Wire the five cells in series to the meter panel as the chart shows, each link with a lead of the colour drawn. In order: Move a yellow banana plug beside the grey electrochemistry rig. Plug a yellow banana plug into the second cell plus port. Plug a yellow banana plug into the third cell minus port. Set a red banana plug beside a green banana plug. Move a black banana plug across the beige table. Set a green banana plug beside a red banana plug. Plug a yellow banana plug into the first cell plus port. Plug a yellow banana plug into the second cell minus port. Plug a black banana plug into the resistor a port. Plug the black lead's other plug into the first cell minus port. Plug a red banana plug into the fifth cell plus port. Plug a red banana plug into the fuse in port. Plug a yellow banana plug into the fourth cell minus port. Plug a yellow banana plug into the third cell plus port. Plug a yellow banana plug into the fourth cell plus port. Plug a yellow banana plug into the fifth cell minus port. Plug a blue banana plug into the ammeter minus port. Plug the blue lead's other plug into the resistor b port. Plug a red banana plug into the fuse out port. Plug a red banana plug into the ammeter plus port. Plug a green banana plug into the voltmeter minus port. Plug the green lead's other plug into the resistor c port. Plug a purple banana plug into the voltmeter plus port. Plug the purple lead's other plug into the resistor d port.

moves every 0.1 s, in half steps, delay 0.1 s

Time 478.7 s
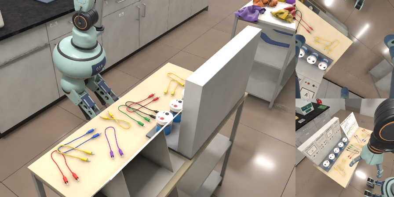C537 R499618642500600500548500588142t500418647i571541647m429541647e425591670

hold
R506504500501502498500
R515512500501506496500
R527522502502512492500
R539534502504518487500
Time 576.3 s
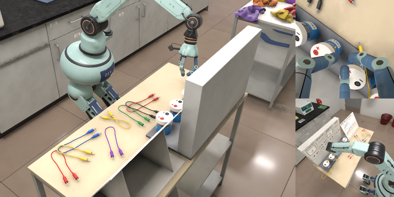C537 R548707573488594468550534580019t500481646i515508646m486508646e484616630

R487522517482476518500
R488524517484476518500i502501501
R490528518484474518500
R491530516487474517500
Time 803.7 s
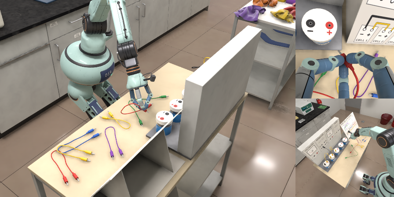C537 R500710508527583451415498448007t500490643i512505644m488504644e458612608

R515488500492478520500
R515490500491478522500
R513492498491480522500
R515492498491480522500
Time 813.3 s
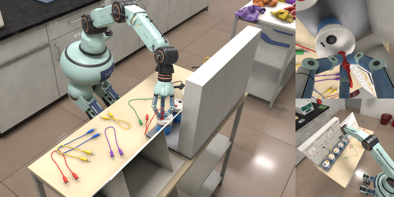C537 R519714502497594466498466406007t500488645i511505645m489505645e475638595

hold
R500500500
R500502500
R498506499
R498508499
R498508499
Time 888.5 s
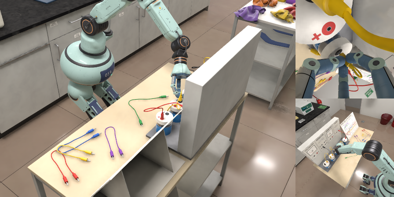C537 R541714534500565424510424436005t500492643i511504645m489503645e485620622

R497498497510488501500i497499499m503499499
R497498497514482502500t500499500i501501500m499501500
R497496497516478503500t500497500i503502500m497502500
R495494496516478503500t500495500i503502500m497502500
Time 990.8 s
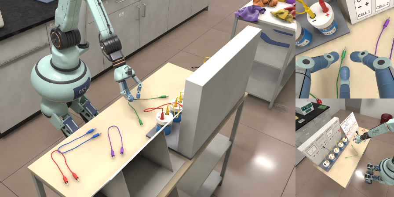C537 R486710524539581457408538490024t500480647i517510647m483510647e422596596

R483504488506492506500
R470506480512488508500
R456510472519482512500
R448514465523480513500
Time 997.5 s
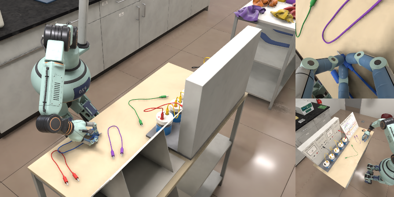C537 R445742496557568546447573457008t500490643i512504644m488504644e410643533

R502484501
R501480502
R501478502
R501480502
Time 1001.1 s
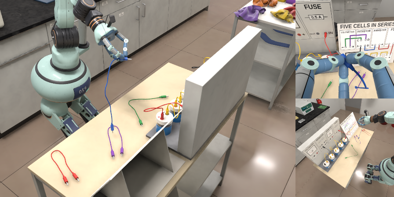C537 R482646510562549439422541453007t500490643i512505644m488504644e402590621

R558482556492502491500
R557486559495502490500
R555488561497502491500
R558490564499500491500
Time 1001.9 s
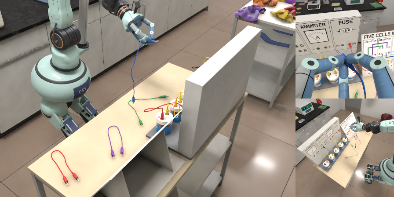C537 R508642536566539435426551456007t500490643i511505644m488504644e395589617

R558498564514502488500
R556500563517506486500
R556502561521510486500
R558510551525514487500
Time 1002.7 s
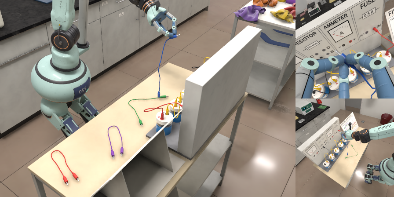C537 R530648553559548435431572490006t500491643i511504643m489504644e412591608

R547560475515520500500
R548562467510516503500
R545560464505510506500
R540560464502506507500
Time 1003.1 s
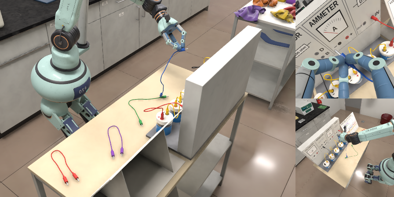C537 R540662546549555432429570505004t500491643i510503644m489504644e429597605

R488484511499498498500
hold
hold
hold
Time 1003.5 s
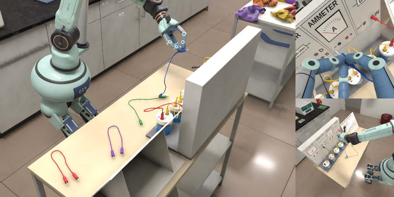C537 R538659548551554433430571504004t500491643i510503644m489503645e427596606

hold
R501502496
R511518491501502502500
R529538482502504507500
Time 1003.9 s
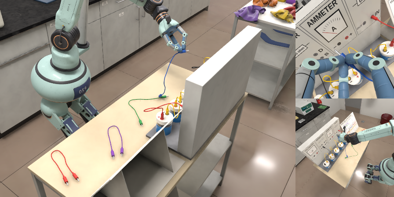C537 R540661547550554433429570505004t500491643i510503644m489503645e429597605

R537548476500504506500
R535548475500504506500
R535552473500504506500
R541560469500504506500
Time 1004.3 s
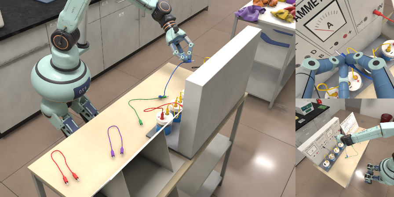C537 R547672541544558431426566508004t500491643i510503644m489503645e441603602

R546566466501504504500
R545564468499504502500
R543558469
R540552471498502499500
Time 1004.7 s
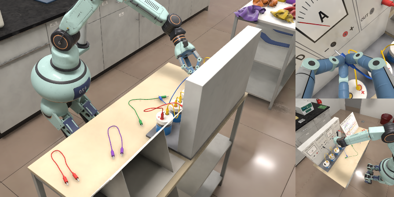C537 R557686534541559430424564510004t500491643i510503644m489503645e454613597

R533538475
R524522484
R511508493
hold
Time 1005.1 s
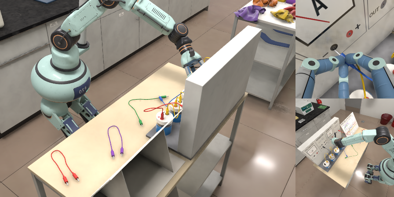C537 R562691530540558430424565510004t500491643i510503644m489503645e460619595

hold
hold
R502500499502502501500
R502500499503502503500
R505498497505502506500
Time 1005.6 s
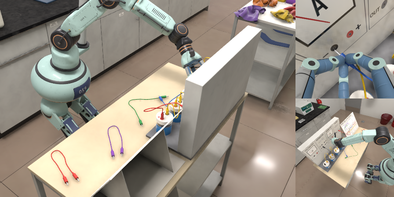C537 R562691530540559430424564511004t500491643i510503644m489503645e460620595

R506498495506504508500
R504500495505504510500
R503498497505504510500
R502498499505502506500
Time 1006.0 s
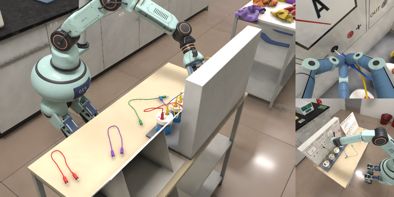C537 R563691529534564431421559515004t500491643i510503644m489503645e463623594

R502500499503502503500
hold
hold
hold
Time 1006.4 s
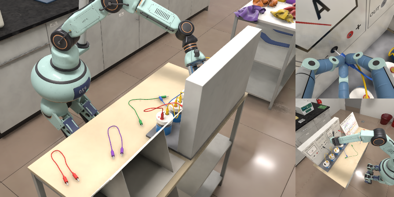C537 R563691529532566432419557518004t500491643i510503644m489503645e464624594

hold
R500498500
R502498499
hold
R503500497
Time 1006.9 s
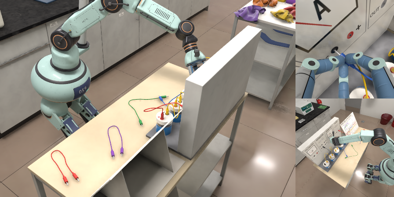C537 R564691528532566432420557517004t500491643i510503644m489503645e464624594

R503498497
hold
R501500498
R500500500
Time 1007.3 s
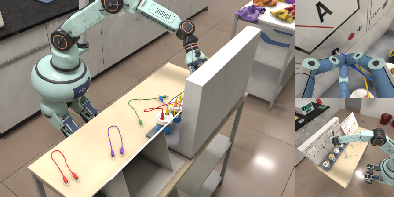C537 R564691528532566432419557518004t500491643i510503644m489504645e464624594

hold
hold
hold
hold
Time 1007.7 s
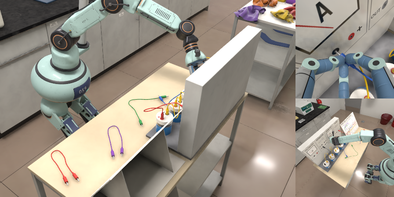C537 R564691528532566432419557517004t500491643i510503644m489504645e464624594

hold
hold
hold
hold
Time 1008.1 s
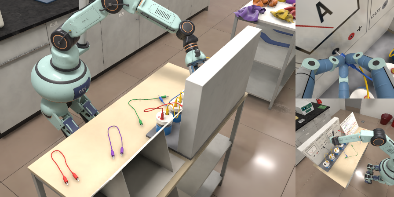C537 R564691528532566432419557517004t500491643i510503644m489504645e464624594

hold
hold
hold
hold
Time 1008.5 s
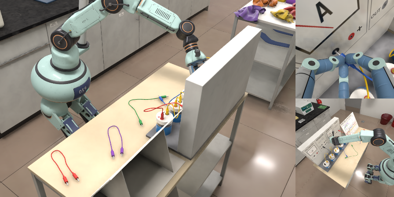C537 R564691528532566432420557518004t500491643i510503644m489504645e464624594

hold
hold
hold
hold
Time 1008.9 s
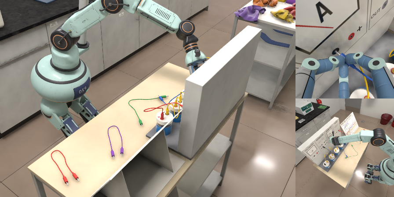C537 R564691528532566432420557517004t500491643i510503644m489504645e464624594

hold
hold
hold
hold
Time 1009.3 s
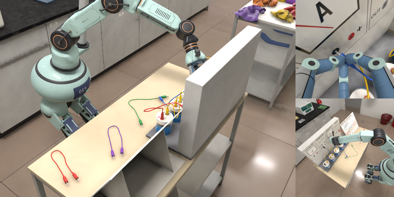C537 R564691528532566432420557517004t500491643i510503644m489504645e464624594

hold
hold
hold
hold
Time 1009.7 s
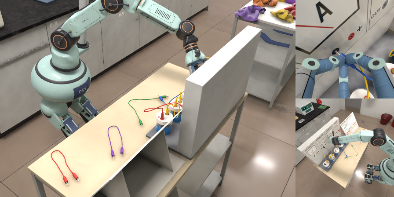C537 R564691528532566432420557517004t500491643i510503644m489504645e464624594

hold
hold
hold
hold
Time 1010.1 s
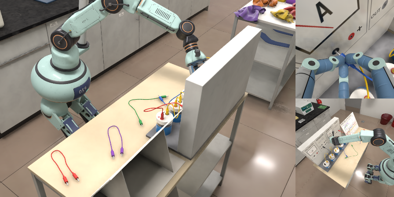C537 R564691528532566432420557517004t500491643i510503644m489504645e464624594

hold
hold
hold
hold
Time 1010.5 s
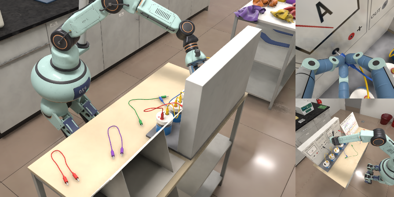C537 R564691528532566432420557517004t500491643i510503644m489504645e464624594

hold
hold
hold
hold
R502498501
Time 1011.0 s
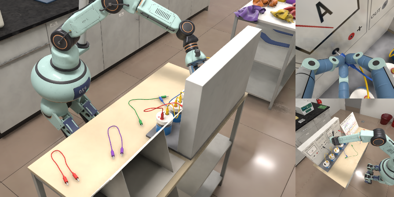C537 R564691528532566432420557517004t500491643i510503644m489504645e464624594

R502496501
R502496499
hold
R504498499
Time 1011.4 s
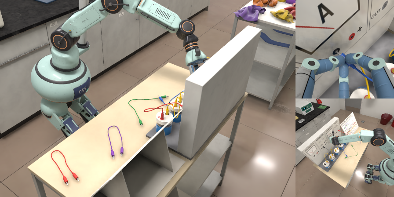C537 R564690528532566432420557518004t500491643i510503644m489504645e464624594

R504498499
R505498497
R505500497
R505500497
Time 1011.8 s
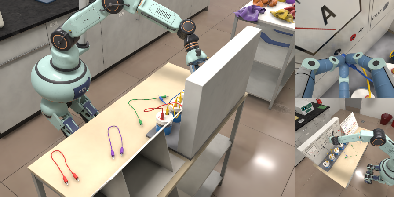C537 R565690528532566432419557518005t500491643i510504644m489504645e465625594

R505500497
hold
hold
hold
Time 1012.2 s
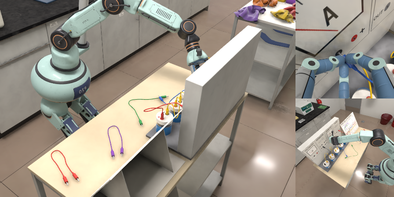C537 R566690528532566432419557518004t500491643i510504644m489504645e465625594

hold
Rm506498496
hold
hold
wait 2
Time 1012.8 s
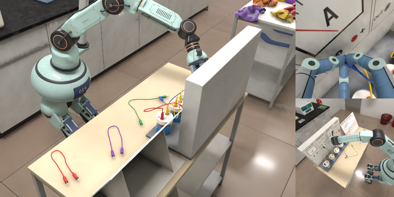C537 R566690528532566432419557518004t500491643i510504644m489504644e465625594

hold
hold
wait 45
R500500500499498498500t500503499i490496494m510496495
R500500500495496494500t500504498i489496493m511496494
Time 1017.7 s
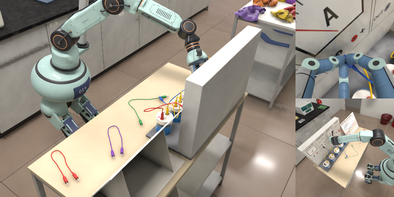C537 R566690528532566432420557517004t500491643i510504644m489504644e465625594

R499498502492496491500t500504498
R499500502491494487500
R499500502491492487500m512496494
R500500500491492487500
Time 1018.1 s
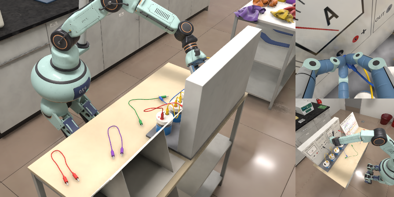C537 R566689528540560430424564511003t500494642i510503644m489503644e462621594

R500502500493492489500
R501502498494494492500
Rt500504499i490496495m510496495
R502502499499500498500t500496505i502502505m499502504
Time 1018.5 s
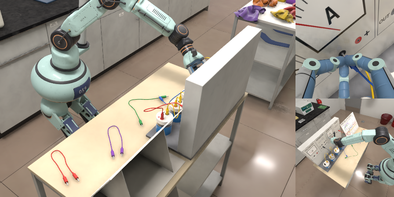C537 R566689528547553429428569504000t500493642i507503642m493503643e460620594

Rt500497504i502502504
R502502499t500499503i500501503m500501503
R501502496t500503501i501502501m504499501
R501502496t500504500m501501500
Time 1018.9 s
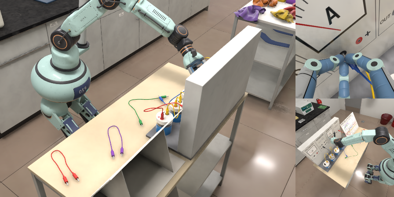C537 R566689528547552429428570504004t500491646i510504647m491504647e461620594

R503502497i498500499m503500499
Rt500504497i491496496m509497495
R501500498t500508495i485493492m515493491
Rt500511493i481491489m519490488
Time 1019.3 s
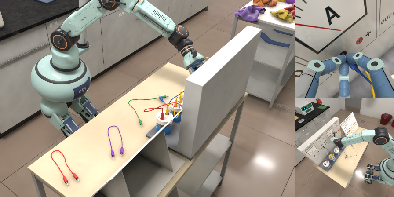C537 R566689528547553429428570504002t500494646i510504647m491504647e461620594

Rm519491488
hold
Rt500507496i483492490m518492489
R504498499t500502498i489496494m511496493
Rt500495501i497501498m503501498
